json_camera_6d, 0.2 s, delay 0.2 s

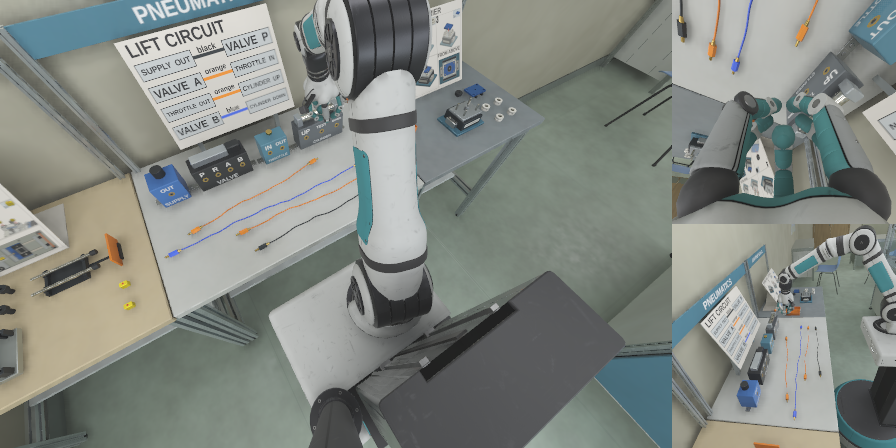R -33 -349 854, 9 33 94, -17 -93 34, 26, tips 0 -18 146, 18 -6 147, 14 19 147, 12 -17 93, -21 -7 147. Base. Camera 773, 0 -49 -87
{"arm": {"position": [-0.033, -0.349, 0.854], "rotation": [-0.981, 0.192, 0.023, -0.173, -0.926, 0.337], "gripper": 0.026, "thumb": [0.000, -0.018, 0.146], "index": [0.018, -0.006, 0.147], "middle": [0.014, 0.019, 0.147], "ring": [0.012, -0.017, 0.093], "little": [-0.021, -0.007, 0.147]}, "base": [0.000, 0.000, 0.000]}

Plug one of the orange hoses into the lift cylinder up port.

{"arm": {"position": [-0.067, -0.308, 0.892], "rotation": [-0.981, -0.110, 0.159, 0.163, -0.912, 0.377], "gripper": 0.026, "thumb": [0.000, -0.018, 0.146], "index": [0.018, -0.006, 0.147], "middle": [0.014, 0.019, 0.147], "ring": [0.012, -0.017, 0.093], "little": [-0.021, -0.007, 0.147]}, "base": [0.000, 0.000, -0.001]}
